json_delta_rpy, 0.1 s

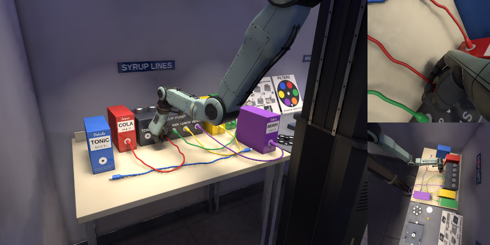R 318 -565 894, -41 -45 -80, 83 18 -52, 0, tips 23 44 127, 25 65 130, 8 54 76, -14 52 68. Base. Camera 454 521 1364, -19 -92 -33, -98 21 -1

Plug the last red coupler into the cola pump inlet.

{"arm": {"rotation": {"roll": 0.6, "pitch": 0.4, "yaw": 0.0}}}
